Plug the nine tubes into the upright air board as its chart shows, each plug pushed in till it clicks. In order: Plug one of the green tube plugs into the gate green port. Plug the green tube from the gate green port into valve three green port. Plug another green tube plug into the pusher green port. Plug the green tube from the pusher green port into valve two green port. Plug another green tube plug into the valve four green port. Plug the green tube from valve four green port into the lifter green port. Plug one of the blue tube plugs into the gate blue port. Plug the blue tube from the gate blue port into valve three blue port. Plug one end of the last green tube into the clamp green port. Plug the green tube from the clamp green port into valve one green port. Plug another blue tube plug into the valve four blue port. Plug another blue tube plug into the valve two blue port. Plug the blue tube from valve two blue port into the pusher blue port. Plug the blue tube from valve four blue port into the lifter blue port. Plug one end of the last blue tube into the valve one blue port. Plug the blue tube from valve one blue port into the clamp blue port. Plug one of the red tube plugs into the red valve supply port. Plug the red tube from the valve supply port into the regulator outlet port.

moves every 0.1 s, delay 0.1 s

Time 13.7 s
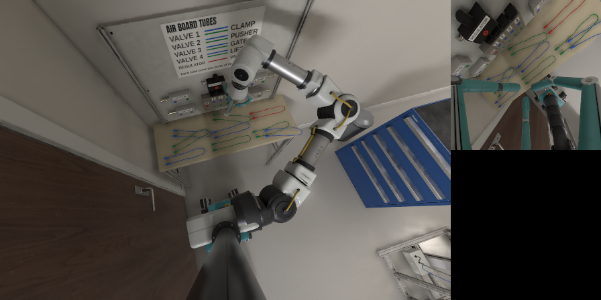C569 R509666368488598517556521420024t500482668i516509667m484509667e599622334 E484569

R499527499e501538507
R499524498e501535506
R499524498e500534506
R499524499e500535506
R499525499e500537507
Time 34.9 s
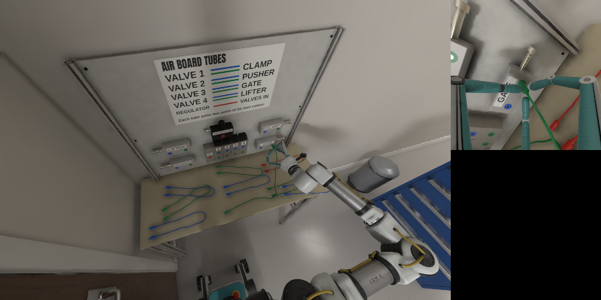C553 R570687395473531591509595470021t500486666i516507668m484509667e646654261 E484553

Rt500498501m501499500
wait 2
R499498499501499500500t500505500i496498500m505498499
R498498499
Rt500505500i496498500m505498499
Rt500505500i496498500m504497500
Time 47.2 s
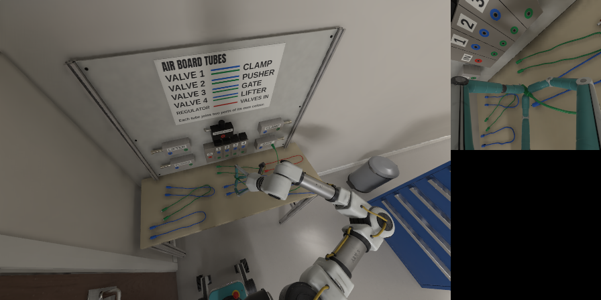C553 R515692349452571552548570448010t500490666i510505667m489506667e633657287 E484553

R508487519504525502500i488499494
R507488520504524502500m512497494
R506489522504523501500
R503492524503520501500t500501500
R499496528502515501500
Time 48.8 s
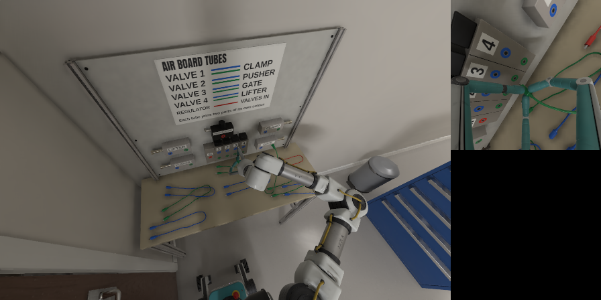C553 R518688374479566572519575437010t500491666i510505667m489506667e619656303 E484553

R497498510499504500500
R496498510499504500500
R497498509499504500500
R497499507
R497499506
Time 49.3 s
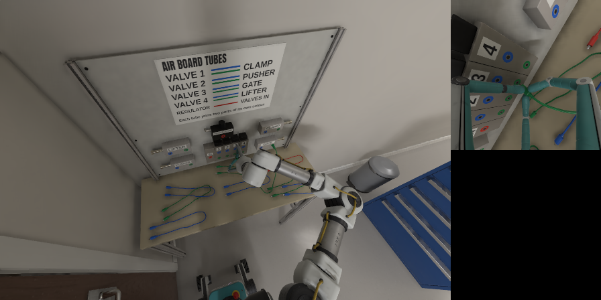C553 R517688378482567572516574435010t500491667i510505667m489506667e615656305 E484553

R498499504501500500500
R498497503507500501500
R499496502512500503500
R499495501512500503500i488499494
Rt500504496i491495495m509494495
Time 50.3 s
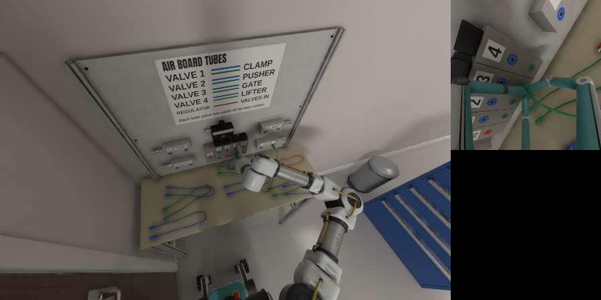C553 R516687380481558579513582444007t500494663i511504667m489506666e616658304 E484553

hold
Rm510496495
hold
hold
R499498500505500501500
R499498500511500502500
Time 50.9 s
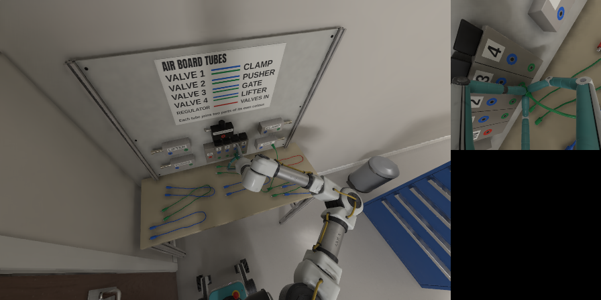C553 R516687380481557580513582444007t500494664i511504667m489505666e616658304 E484553

R499499501515500503500
R498499502517500503500
R498498502517500504500
R498498502517500503500
R498498502512500503500
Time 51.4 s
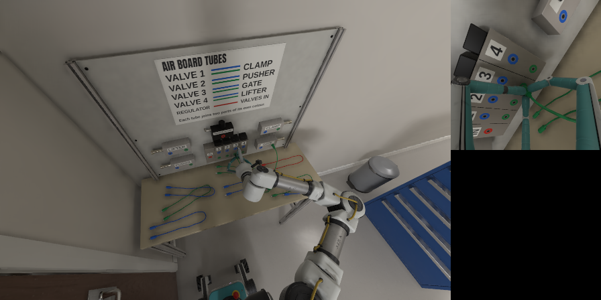C553 R516686381479539589509592462008t500494664i511504667m489506666e619662302 E484553

R498498501
R498497501503500501500
hold
Ri489498495
hold
R498498502
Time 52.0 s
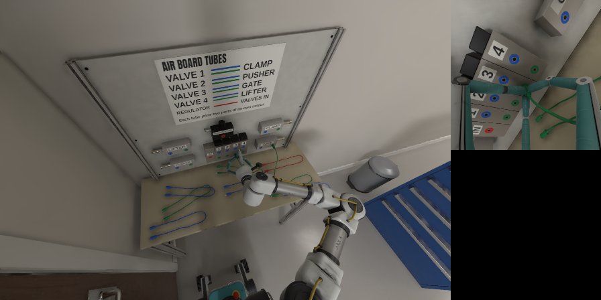C553 R516686382478531592507595469008t500493664i511504667m489506666e620664301 E484553

R498498503
R498498504
hold
hold
Rt500501500
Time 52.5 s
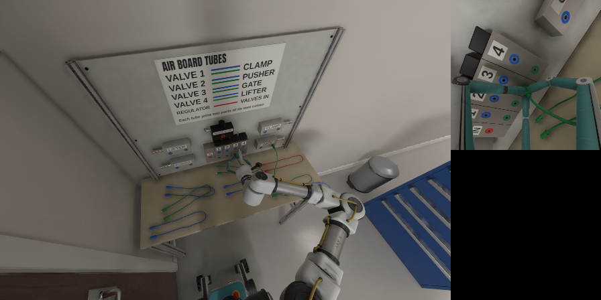C553 R516686382478531592507595469008t500494664i511505666m489506666e620664301 E484553

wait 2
R498498502i495499498m505498498
R498498501t500500499i499500500m501500500
R499499500501499500500t500499500i501500500m499500500
R500500497500497500500t500498500i501501500m499500500
R501501494t500497501i502501500m498501500
R502501491500497500500t500497500i502502500m498502500
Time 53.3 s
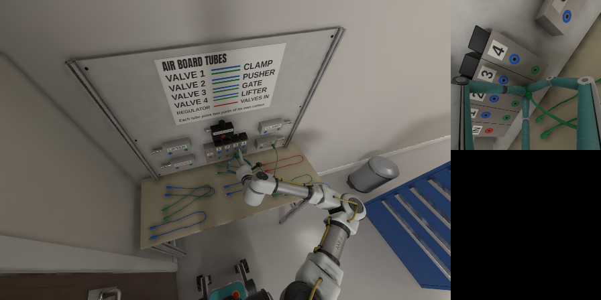C553 R516686382476531592508595470011t500492664i512505666m488507666e621664300 E484553

R501501489500497500500t500497500i503502500m497502500
R501501489500497500500t500495501i502502500m498501500
R501501491t500495503i501501501m500500501
Rt500495503i500501501m500500501
hold
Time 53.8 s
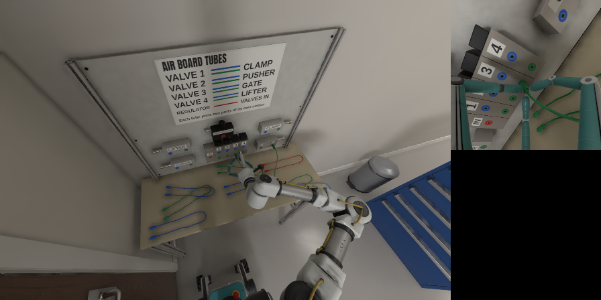C553 R517687379473531591509595470020t500485666i515508667m485509667e624664297 E484553

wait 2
R501498499t500504500i496498500m504498500
R502497499501499499500
Rt500504500i496498500
Rt500504500i496498500m504498500
Rt500504500i496498500m504498500
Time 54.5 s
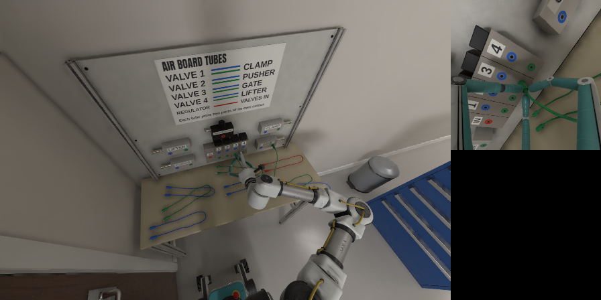C553 R517686378472531591510595471013t500488667i511506667m489507667e625663296 E484553

R499498500t500504500i496498500m504498500
R498497501t500504500i496498500m504497500
R496496503t500504500i499500500m499500500
R495496505t500501501i501500500
R495497506t500504497i493496496m506496496
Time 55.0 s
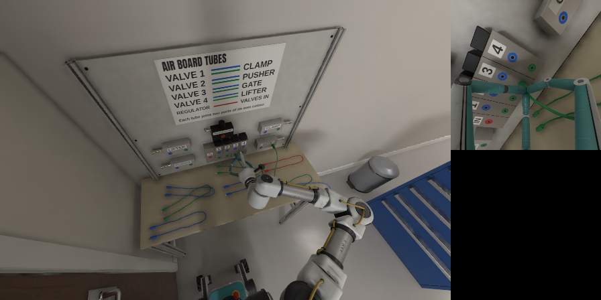C553 R517686379472531591510595471004t500493667i508505668m492505667e625663297 E484553

R495498507t500508494i487492492m513492493
R496499508t500509494i485491492m515491493
R496499509i485491492m515491492
R496499509t500510494i484491492m516491492e499497502
R496499509i483491491
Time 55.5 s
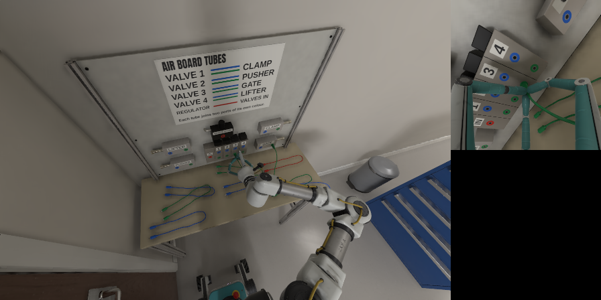C553 R516686381472531591510595471004t500495665i508504666m491505666e623664298 E484553

Rt500511493i483490491m517490491
Rt500511493i482489490m518489490
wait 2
R498498504t500509494i484491492m516491492
R499498502t500500498i494496496m506496496
R500498500t500489502i505503501m496502501
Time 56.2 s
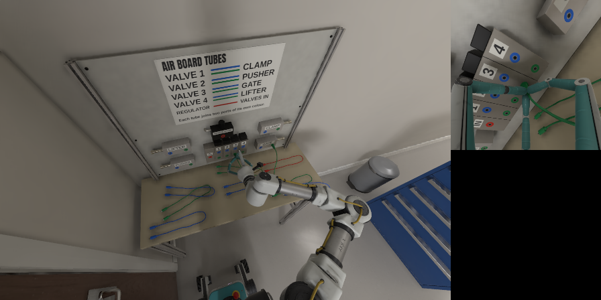C553 R515686381472531591510595471004t500495665i508505666m491505666e623663299 E484553

R500498497t500485503i509505502m492505502
R501497494t500486503i511507503m490506503
R501498491t500494501i507504502
R503498486t500499500i502501500m498501500
R504498481499500500500
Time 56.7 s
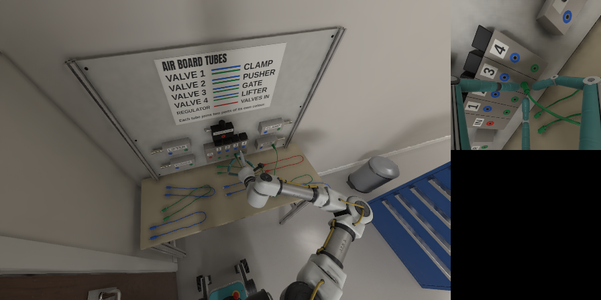C553 R516685379472531591510595471029t500480668i518510668m482510668e624662297 E484553

R506495475497500499500
R508490470493500498500
R509484465488500497500
R510478460484500495500
R511475457480500494500
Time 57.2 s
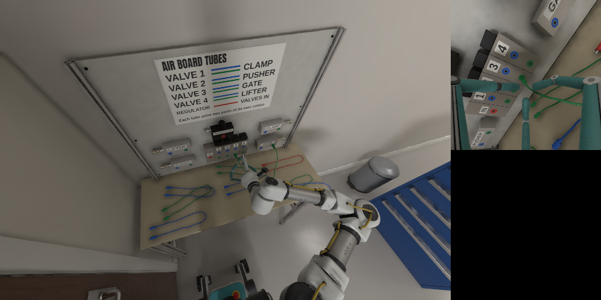C553 R520683368473539588512592463028t500480668i518510667m482510667e627660294 E484553

R511475457480500494500e502478497
R507481468485500496500
R503489482491500497500
R500495493
hold
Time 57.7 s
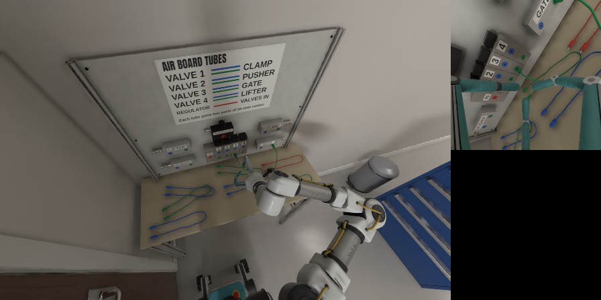C553 R523677355476558578517582445028t500480668i518510667m482510667e627653294 E484553

hold
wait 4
R500498499
hold
hold
hold
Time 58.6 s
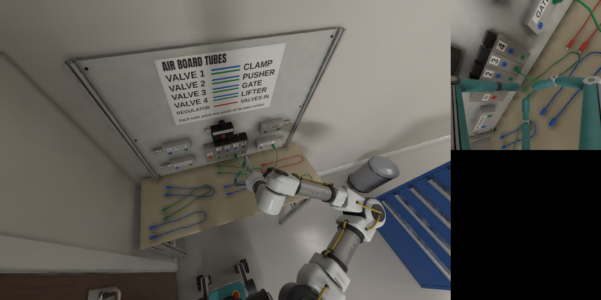C553 R524677355477559577518581444028t500480668i518510667m482510667e627652294 E484553

R496504495495494498500t500503500i498499500m502499500
R493508491491488497500t500505500i496498500m504498500
R490511488487484495500t500505500i496498500m504498500
R489512487486482494500t500505500i496498500m504498500
R488513487486481493500t500501499i499499499m501499499
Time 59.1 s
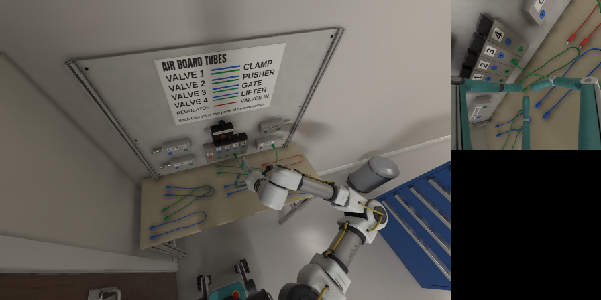C553 R521680352470567568528574439019t500485667i514508667m486508667e628653293 E484553

R489513487486481493500t500506497i493496497m507496497
R489512486487481492500t500501500i499499500m501499500
R489512486487481491500t500505498i494497498m506497498
R489512486487481490500t500498502i501501502m499501502
R489513487488482490500
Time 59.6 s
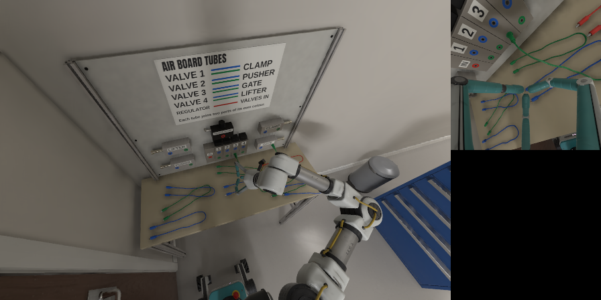C553 R517687345464582545553557437007t500490666i509505666m491505666e626654296 E484553

R489513487489482489500
R489513486489482488500e481499518
R489513486490481488500m499500500
R489512486490482487500
R489513487491482487500
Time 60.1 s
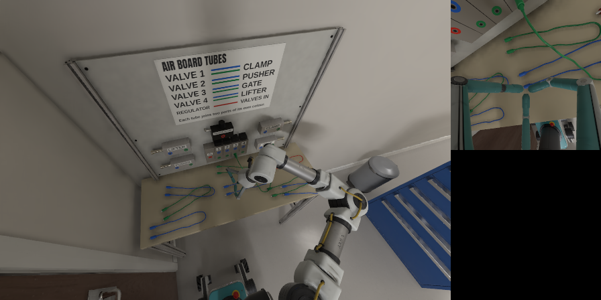C553 R513694339469593522576537447012t500488667i510506667m489506667e618654303 E484553

R489513487492482486500
R489513487493481486500
R489512487494481485500
R489513488495482485500
R488512492495483486500
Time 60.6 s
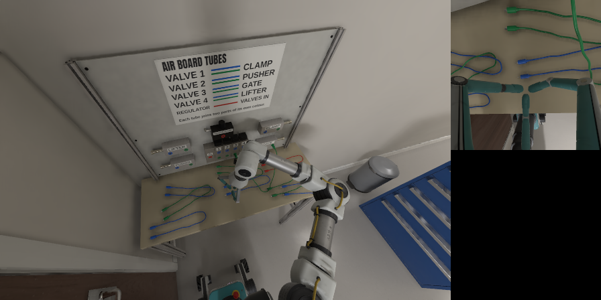C553 R510700333485599505593516466012t500488667i510506667m489506667e605654312 E484553

R487512503497486488500
R487511514498489491500
R490508515499493494500
hold
hold
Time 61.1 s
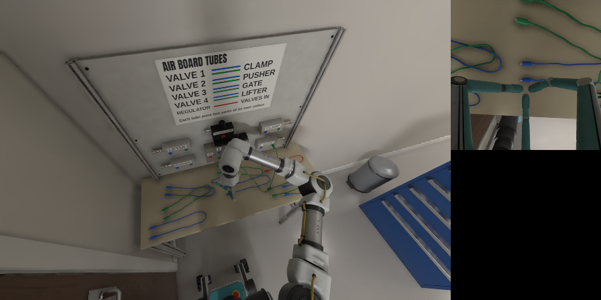C554 R507705335499600499598501482012t500488667i510506667m489506667e592654319 E484553

hold
hold
R499510499501502500500
R500521500501503499500
R500529500
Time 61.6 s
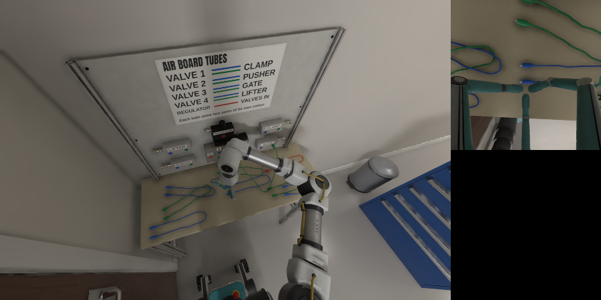C553 R507707336500600500598500482012t500488667i510506667m489506667e591654319 E484553

R499528499
R499519499
hold
hold
hold
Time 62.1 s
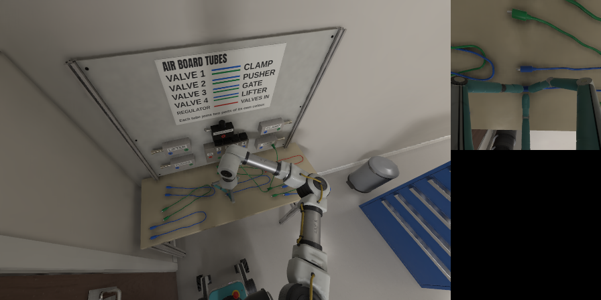C553 R507716336500600500598500480012t500488667i510506667m489506667e592658319 E484553

hold
R500501499t500497500i503501500m498501500
R500502499t500492500i507504500m494504500
R499505499
R499507499
R499509498
R500510498
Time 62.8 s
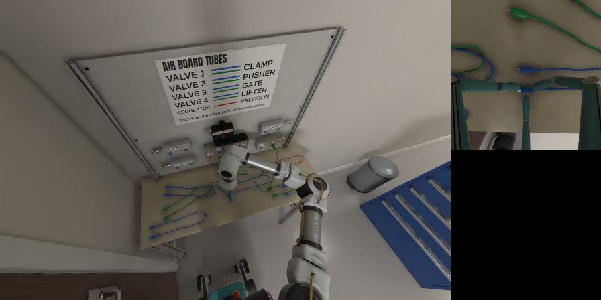C553 R507717336500600500598500480027t500480668i517510668m483510668e592659319 E484553

hold
hold
R499500499
hold
hold
Rt500505500i496497500m504497500
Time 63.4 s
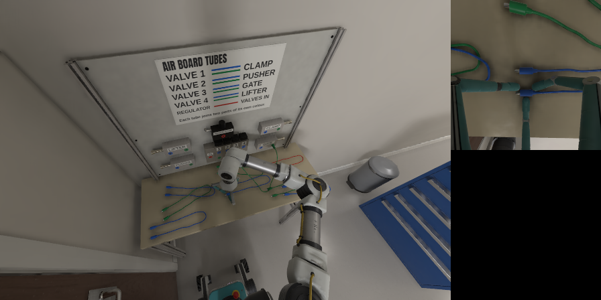C553 R507720336500600500598500480027t500480668i517510668m483510668e592661319 E484553

hold
Rt500505500i496497500m504497500
Rt500505500i496498500m504498500
Rt500505500i495498500m501500500
Rt500501499i499500499
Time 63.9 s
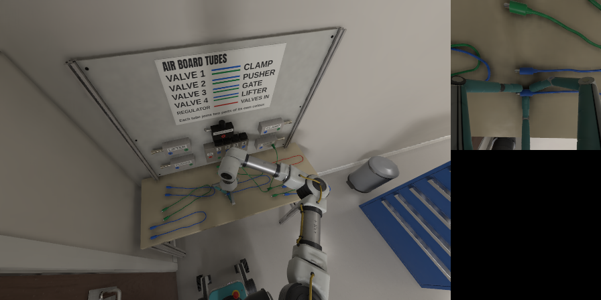C553 R507720336500600500598500480016t500486668i512507668m487507668e592661319 E484553

Rt500502498i497499498m504497497
Rt500504497i496498497m508494495
Rt500505497i494497497m509494495
hold
Rt500505498i493498497m509495496
